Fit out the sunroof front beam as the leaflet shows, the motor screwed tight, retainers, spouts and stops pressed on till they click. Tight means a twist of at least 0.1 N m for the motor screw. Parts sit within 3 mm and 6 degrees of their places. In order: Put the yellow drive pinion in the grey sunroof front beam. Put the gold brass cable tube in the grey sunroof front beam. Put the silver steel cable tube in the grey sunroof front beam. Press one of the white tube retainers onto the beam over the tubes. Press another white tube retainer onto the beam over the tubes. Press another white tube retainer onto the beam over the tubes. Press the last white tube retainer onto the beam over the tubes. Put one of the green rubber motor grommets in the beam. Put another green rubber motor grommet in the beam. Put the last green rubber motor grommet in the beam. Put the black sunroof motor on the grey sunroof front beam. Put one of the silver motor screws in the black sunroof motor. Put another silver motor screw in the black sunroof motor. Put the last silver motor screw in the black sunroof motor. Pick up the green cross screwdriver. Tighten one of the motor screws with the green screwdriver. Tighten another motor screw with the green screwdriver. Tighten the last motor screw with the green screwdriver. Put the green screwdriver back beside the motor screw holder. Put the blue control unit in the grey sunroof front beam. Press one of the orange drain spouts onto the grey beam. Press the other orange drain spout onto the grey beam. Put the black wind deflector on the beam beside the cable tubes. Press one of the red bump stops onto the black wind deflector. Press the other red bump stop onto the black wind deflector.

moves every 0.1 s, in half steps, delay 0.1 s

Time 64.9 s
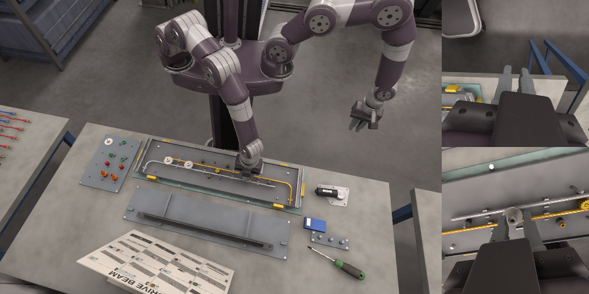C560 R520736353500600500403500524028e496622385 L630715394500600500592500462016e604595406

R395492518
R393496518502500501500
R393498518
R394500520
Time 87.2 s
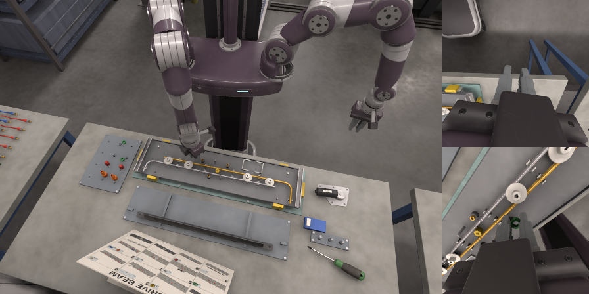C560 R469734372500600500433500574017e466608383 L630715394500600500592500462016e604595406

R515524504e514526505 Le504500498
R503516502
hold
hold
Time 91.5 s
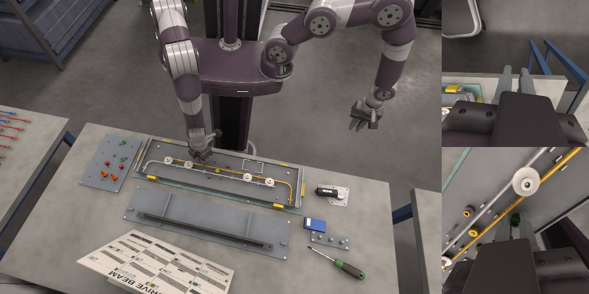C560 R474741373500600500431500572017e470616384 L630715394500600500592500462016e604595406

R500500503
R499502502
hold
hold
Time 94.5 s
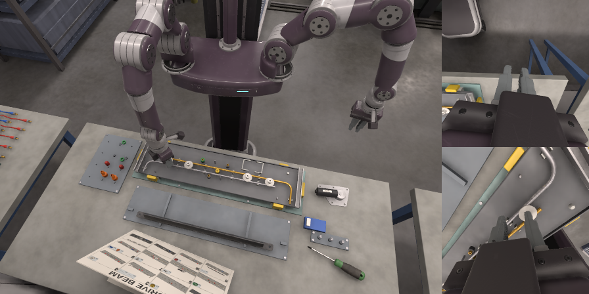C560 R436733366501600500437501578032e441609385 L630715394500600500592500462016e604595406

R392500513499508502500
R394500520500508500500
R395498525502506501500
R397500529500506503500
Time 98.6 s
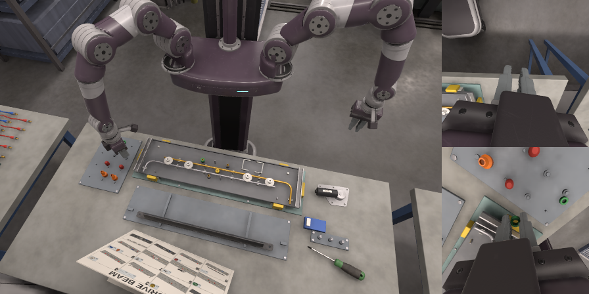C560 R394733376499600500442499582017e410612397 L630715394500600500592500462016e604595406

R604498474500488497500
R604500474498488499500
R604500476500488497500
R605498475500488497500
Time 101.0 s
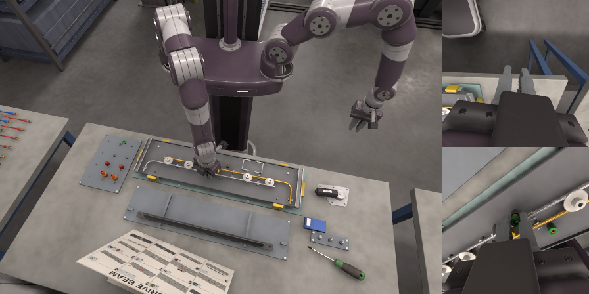C560 R482740355500600500419500559017e473617379 L630715394500600500592500462016e604595406

R500504500
R500502503
R498500506
R496500505
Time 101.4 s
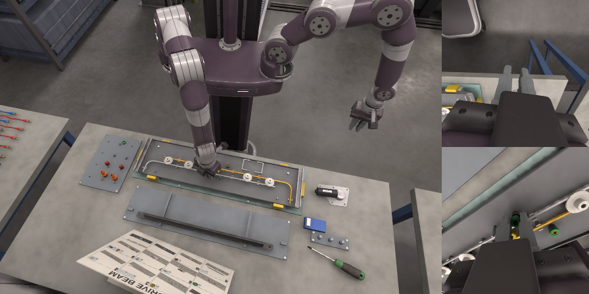C560 R482740354500600500419500559017e474618379 L630715394500600500592500462016e604595406

hold
R494500501
R497502500
hold
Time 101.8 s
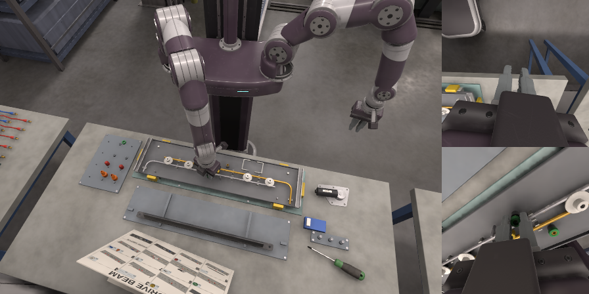C560 R482741355500600500419500559017e473618379 L630715394500600500592500462016e604595406

R502500501
R500500503
hold
R499502502
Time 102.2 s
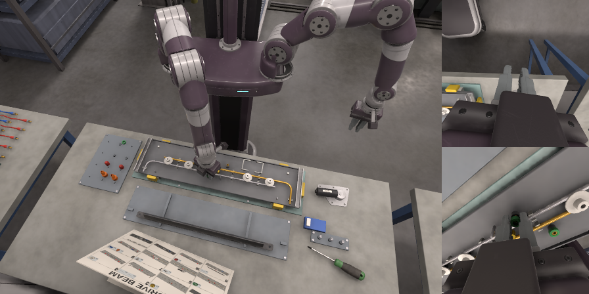C560 R482741355500600500419500559017e474619379 L630715394500600500592500462016e604595406

hold
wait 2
R500498500
R500498503
hold
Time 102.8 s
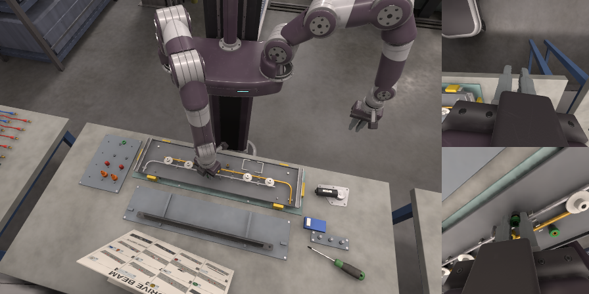C560 R482741355500600500419499559018e474619379 L630715394500600500592500462016e604595406

R499500504
R496500505
R495500504
R496500499
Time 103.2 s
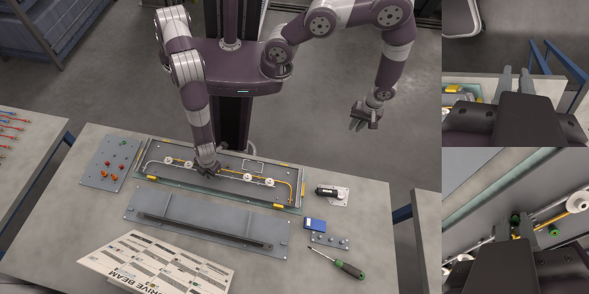C560 R482741355500600500419500559018e474619379 L630715394500600500592500462016e604595406

R498500499
hold
R500500503
hold
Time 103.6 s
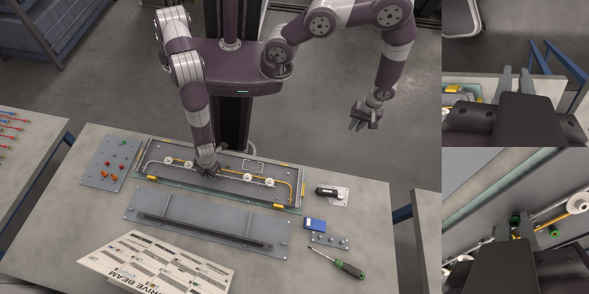C560 R482741355500600500419500559018e474619379 L630715394500600500592500462016e604595406

R499502504
hold
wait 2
R498502503
R498506503
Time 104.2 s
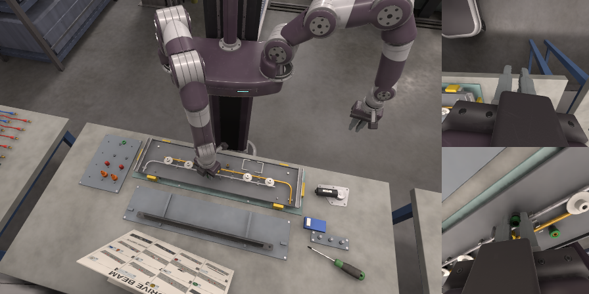C560 R482742355500600500419500559018e474619379 L630715394500600500592500462016e604595406

hold
R499498502
hold
hold
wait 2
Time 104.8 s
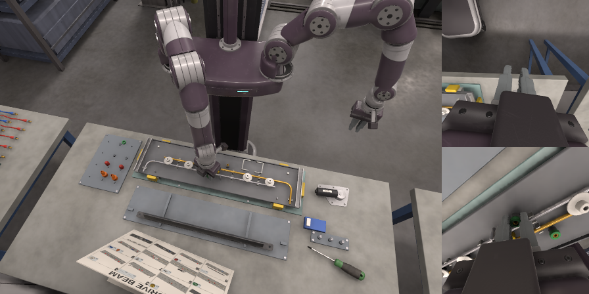C560 R482742355500600500419500559018e474620378 L630715394500600500592500462016e604595406

hold
R500498503500500500506
hold
R498498503498500499507
R492482504
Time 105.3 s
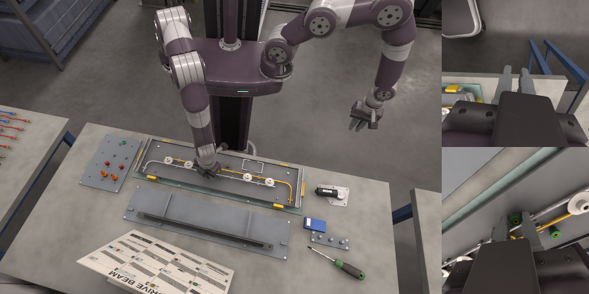C560 R482742355500600500419500559031e474620379 L630715394500600500592500462016e604595406

R484456508
R458452516500506500500
R422468523501510498500
R400486529503514500500
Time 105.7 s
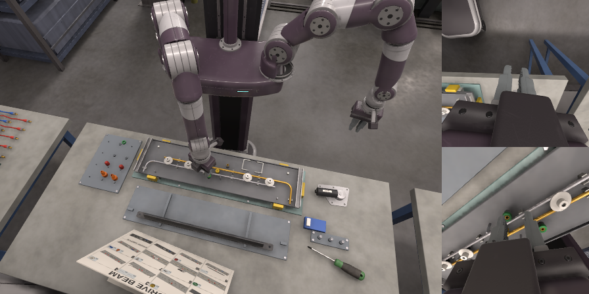C560 R475734357500600499421501561031e470613381 L630715394500600500592500462016e604595406

R393496531502514501500
R394500532499514502500
R395500535502514501500
R397500539502514501500
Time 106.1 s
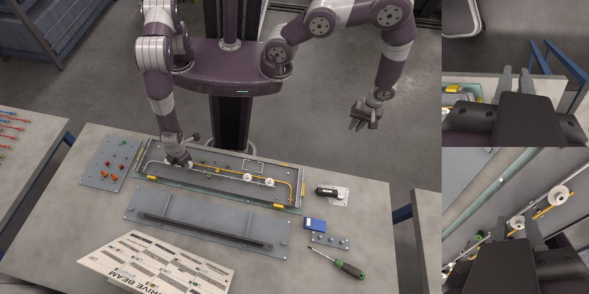C560 R452733363501600500428501569031e454609382 L630715394500600500592500462016e604595406

R396498541500516503500
R395500545500516503500
R398500548500514500500
R399500549500514500500
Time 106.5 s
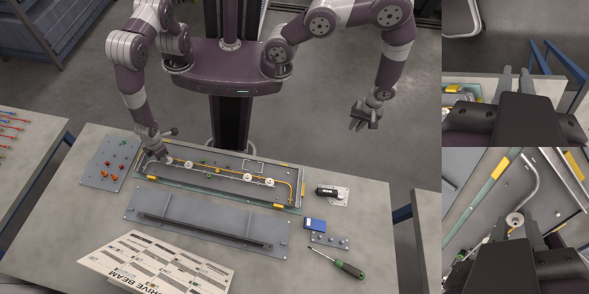C560 R430733371501600500436501577031e436608386 L630715394500600500592500462016e604595406

R400500552500514503500
R402500559500514503500
R405500561502516501500
R405500561502516501500
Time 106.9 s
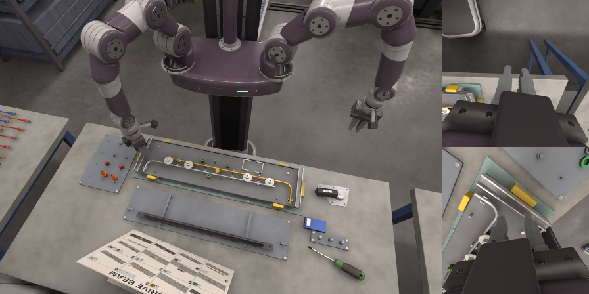C560 R408733383501600499445501583031e419608394 L630715394500600500592500462016e604595406

R406500564502514501500
R409502566502514501500
R412506566500514503500
R427524555500512503500
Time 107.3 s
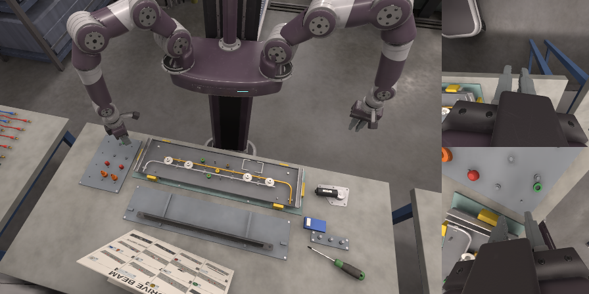C560 R388734396501600499454501589031e404609406 L630715394500600500592500462016e604595406

R448544538502508501500
R471550521502504501500
R488542509
R498526503
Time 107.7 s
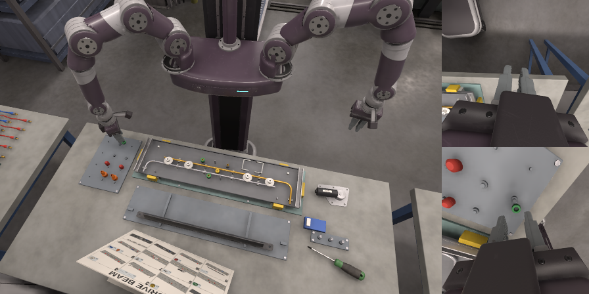C560 R378743403501600499459501591031e396618413 L630715394500600500592500462016e604595406

hold
hold
hold
hold
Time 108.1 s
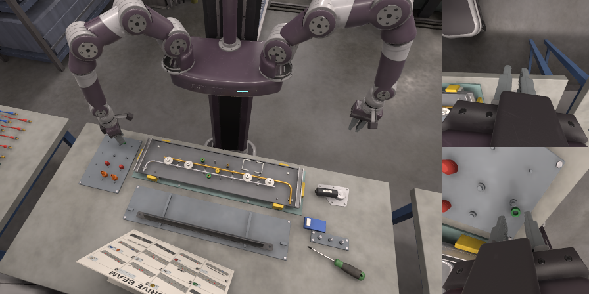C560 R378745403500600500459500591031e395621412 L630715394500600500592500462016e604595406

hold
R500500500
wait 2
R502504501
R500520503
R499534502502502501500
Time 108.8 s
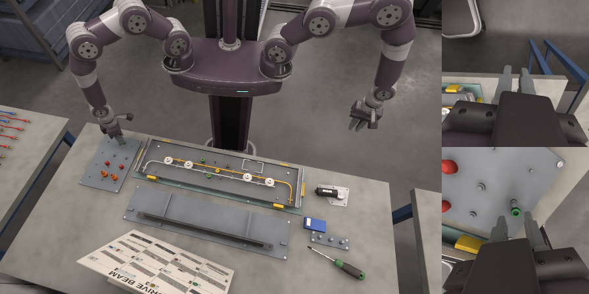C560 R378745403500600500459500591031e395621412 L630715394500600500592500462016e604595406

R497534500
R500528500
hold
R500502503
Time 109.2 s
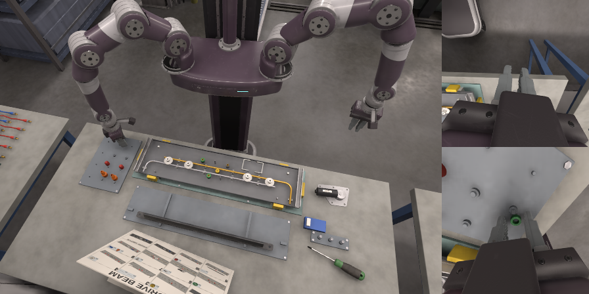C560 R378753403500600501460499592031e393628411 L630715394500600500592500462016e604595406

hold
R500500500500500500486
hold
R499498502
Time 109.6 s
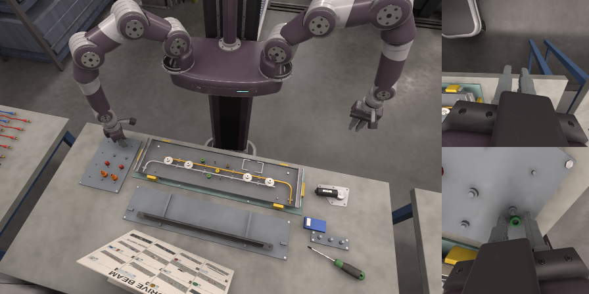C560 R378753403500600501460499592023e393628411 L630715394500600500592500462016e604595406

R499498502500500500497
hold
hold
hold
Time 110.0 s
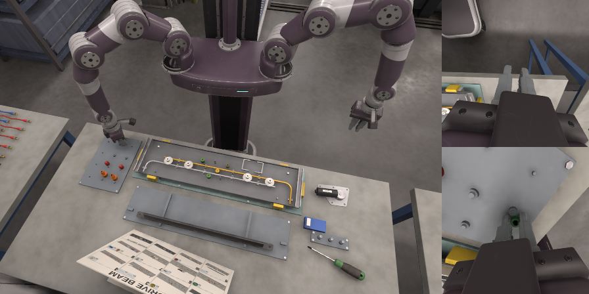C560 R378753403500600501460499591016e393628411 L630715394500600500592500462016e604595406

hold
R502500501500500500515
hold
hold
R499498502
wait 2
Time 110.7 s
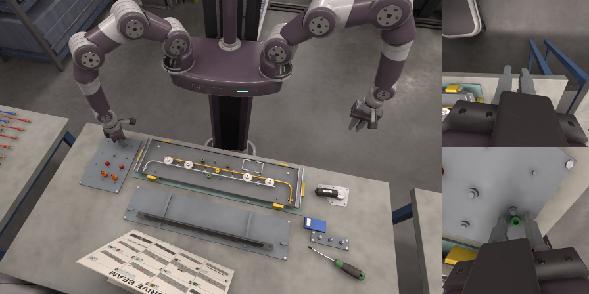C560 R378753403500600501460499591031e393628411 L630715394500600500592500462016e604595406

hold
hold
R500500500500500500486
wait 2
R499498502498500499497
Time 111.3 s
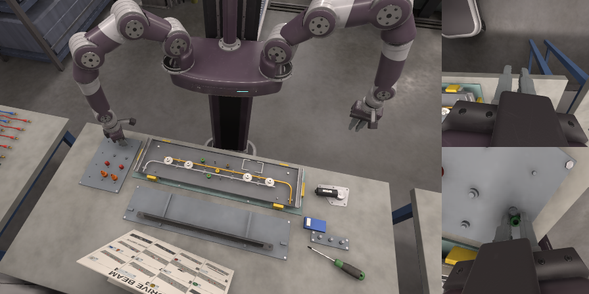C560 R378753403500600501460499591018e393628411 L630715394500600500592500462016e604595406

hold
R502500501
hold
hold
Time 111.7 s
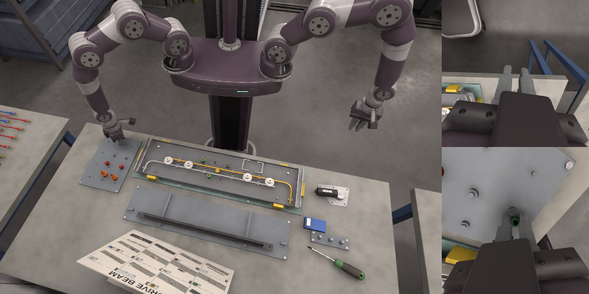C560 R378753403500600500460500591016e393628411 L630715394500600500592500462016e604595406

hold
R499498502500500500515
hold
hold
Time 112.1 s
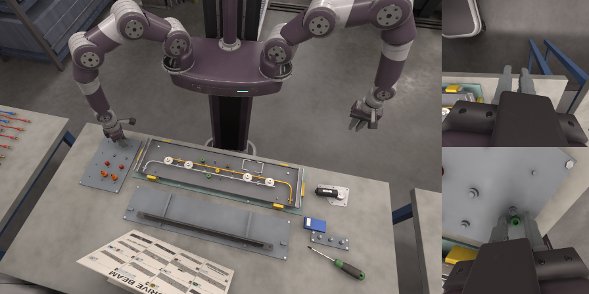C560 R378753403500600500460500592031e393628411 L630715394500600500592500462016e604595406

R500500500
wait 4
R499498502500500500486
hold
hold
